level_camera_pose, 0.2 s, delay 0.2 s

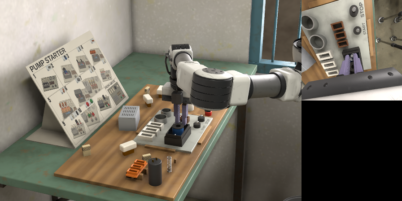R 79 720 1441, 1 100 0, 93 -1 -37, 12. Camera 791, -1 41 91, 100 3 0
R520680610501600500593499463012

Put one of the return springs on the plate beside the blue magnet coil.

R520680610501600500593499463026
